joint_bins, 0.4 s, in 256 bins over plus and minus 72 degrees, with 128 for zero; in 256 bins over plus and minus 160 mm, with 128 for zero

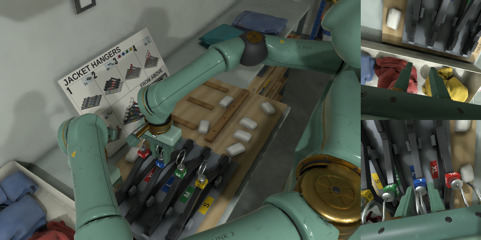R joints 106 -19 -105 54 134 -96 9, 480 150 140, 0 0 -100, 100 2 0, 28. L joints 101 60 -88 98 128 -113 -15, 506 348 179, 0 0 -100, -100 -1 0, 34. Torso joints 288. Base. Camera 132 580 807, 40 -60 -69, -84 -54 -1

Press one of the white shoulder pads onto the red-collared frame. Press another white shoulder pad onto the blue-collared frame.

129 128 129 128 129 127 128 80 129 128 128 128 129 127 128 80 128 128 128 128
